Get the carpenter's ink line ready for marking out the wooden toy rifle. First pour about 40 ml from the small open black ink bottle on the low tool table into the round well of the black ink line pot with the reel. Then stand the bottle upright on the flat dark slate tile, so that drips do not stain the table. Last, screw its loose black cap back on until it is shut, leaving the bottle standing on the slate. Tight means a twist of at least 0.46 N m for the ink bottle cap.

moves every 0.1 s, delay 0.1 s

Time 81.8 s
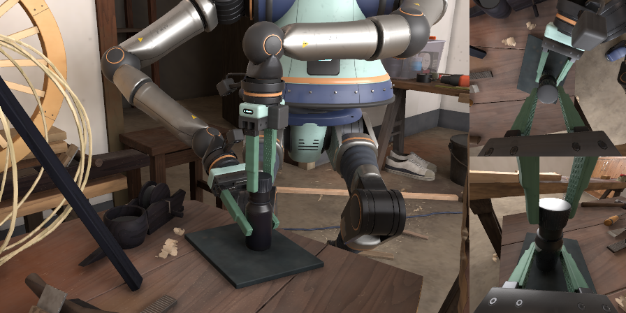C518 R513593423545543422413500450045e435530503 L512574424500600500558500581039e577511455

L500509500
L500508500500503500500
L500504500500518500500e499497499
L500502499500534500500
L500502499500546500500
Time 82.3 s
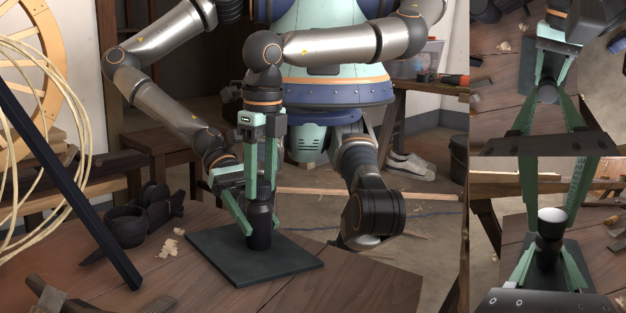C518 R513593423545543422413500450045e435530503 L512576424500600500577500563039e576511455

L500502500500553500500
L500502500500554500500
L500502500500555500500
L500502500500554500500e500495499
L500502500500556500500
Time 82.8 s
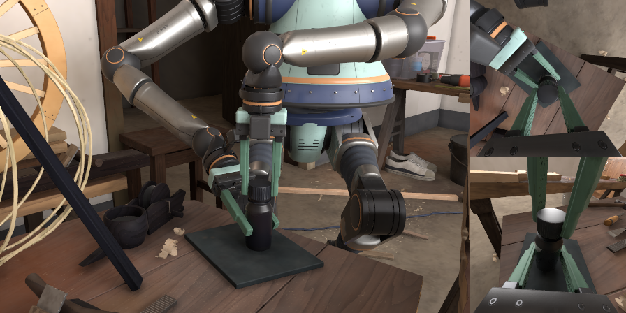C518 R513593423545544422413500450045e435530503 L512576424500600500595500468039e576510455

L501502500500555500500
L501502500500554500500
L501502500500556500500
L501502500500555500500
L501502500500555500500e501497499
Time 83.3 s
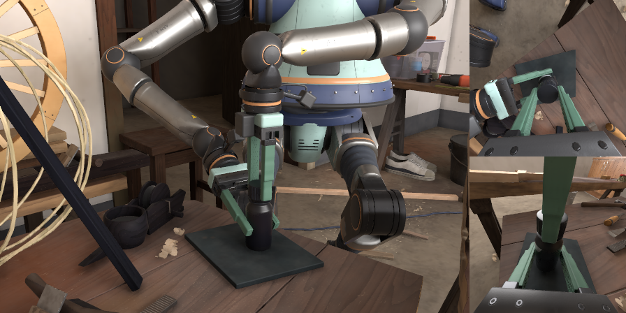C518 R513593423545544422413500450045e435530503 L512577424500600500520500402039e576509455

L501502500500555500500
L501502500500555500500
L501502499500556500500
L501502499500555500500
L501502499500555500500e501497499
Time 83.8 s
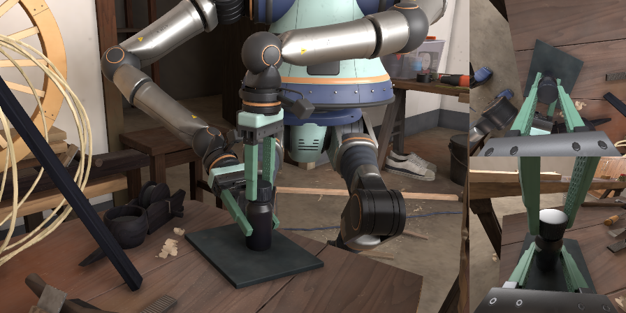C518 R513593423545544422413500450045e435530503 L512577425500600500426500433039e576509455

L501502499500556500500
L501502499500554500500
L501502499500555500500
L501502499500554500500
L501502499500547500500e500496499
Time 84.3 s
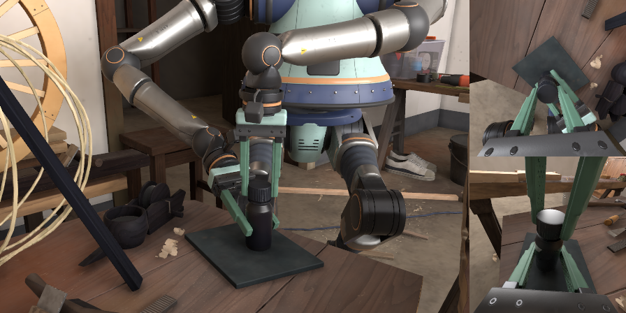C518 R513593423545544422413500451045e435530503 L512577425500600500404500529039e576508454

L501501499500540500500
L500501499500530500500
L500501500500521500500
L500501500500512500500
hold
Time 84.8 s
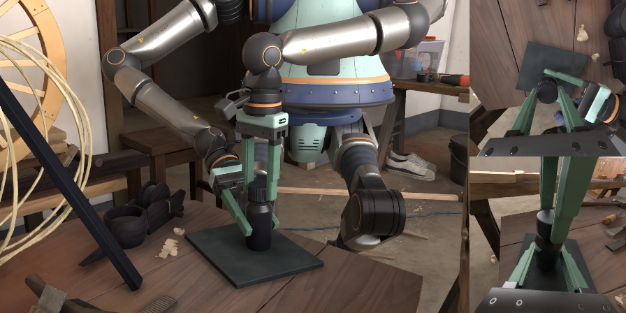C518 R513593423542543420412500453045e436531503 L512577424500600500426500567039e576507454

hold
R500503502501497500531 L501501500500504500525
hold
hold
L500500500500501500500
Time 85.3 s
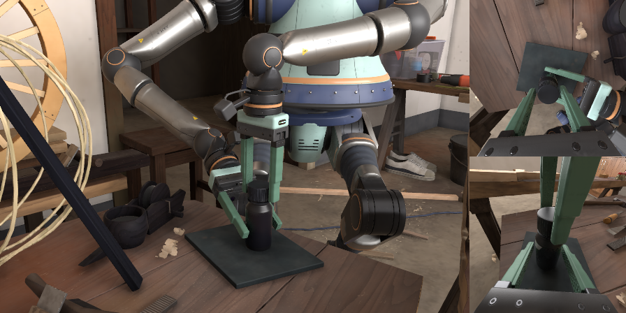C518 R513594424544544422413500451066e435531503 L512577424500600500428500569059e576507454

hold
hold
R498499502 L499497501500500500508
R490494516 L500482500
R481489532500499500504 L500466500500500500511
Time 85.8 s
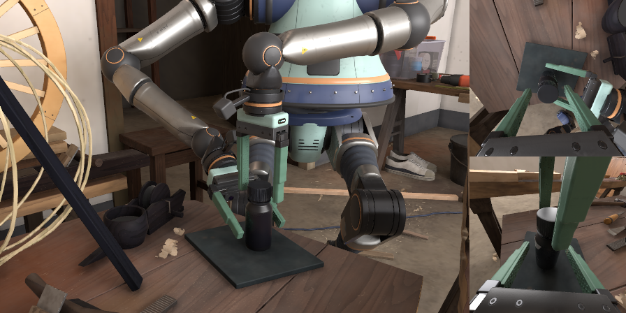C518 R511593427544544422413500451076e433529506 L512574424500600500428500569072e577505453

R477487540 L500458499
R479488538499500500500 L500460500
R488493522 L500477501
R496498507500500500500 L500492500
R500500500
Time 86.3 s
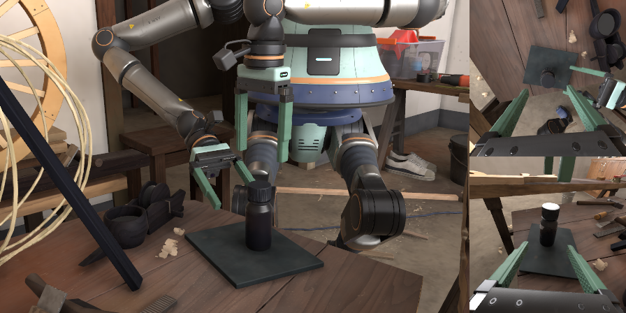C518 R503588441545544422413500450080e426520517 L512558424500600500428500569079e578498452

hold
hold
hold
hold
hold
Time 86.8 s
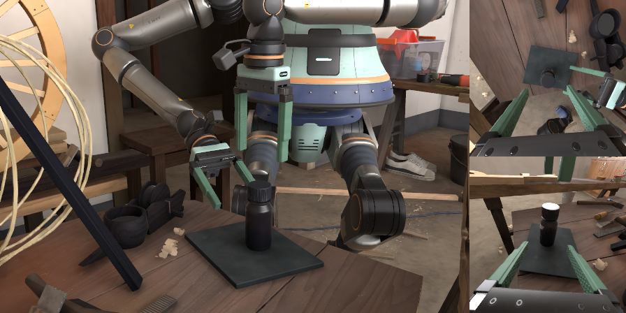C518 R503588441545544422413500450080e426520517 L512558424500600500428500569079e578498452

hold
hold
hold
hold
hold
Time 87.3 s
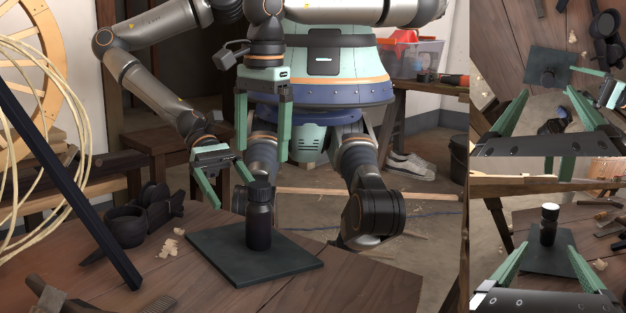C518 R503588441545544422413500450080e426520517 L512559424500600500428500569079e578498452

hold
hold
hold
hold
hold
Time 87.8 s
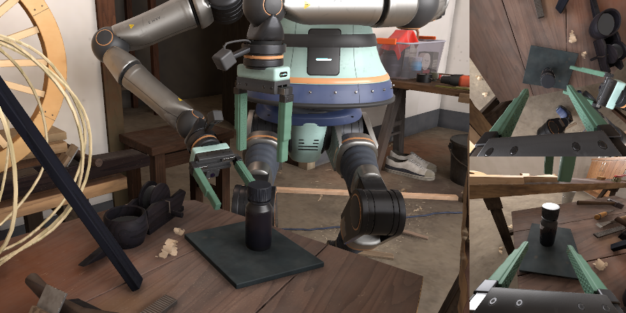C518 R503588441545544422413500450080e426520517 L512559424500600500428500569079e578498452

done
